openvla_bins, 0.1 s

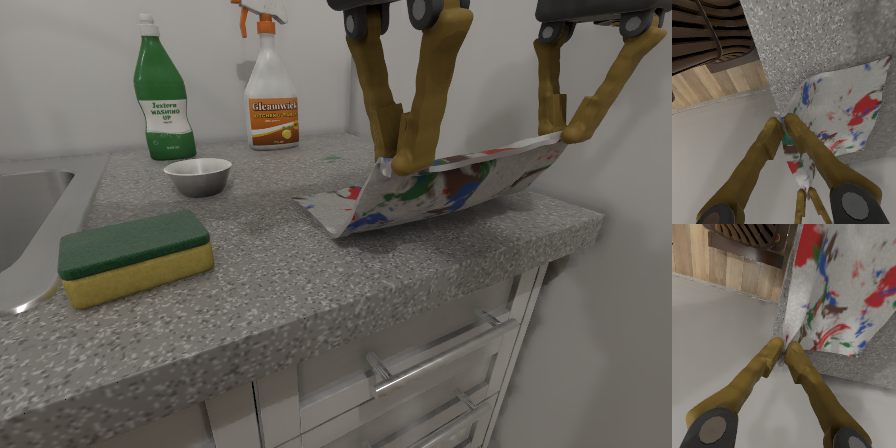R 216 -91 305, 0 91 42, -47 -37 80, 4. L 47 -50 223, 14 86 49, -48 -37 80, 4. Camera 1057, 1 -91 -42

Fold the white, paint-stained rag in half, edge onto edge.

127 127 129 128 128 128 0 127 127 129 129 129 128 13
